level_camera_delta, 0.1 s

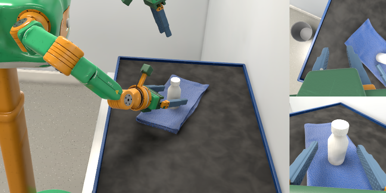R 115 734 1033, 65 38 66, 71 0 -71, 80. L 94 629 1245, 38 93 -1, 41 -18 -90, 36. Camera 787, 3 58 81, 100 -5 0

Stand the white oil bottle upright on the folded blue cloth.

R485477485500500500500 L499500500
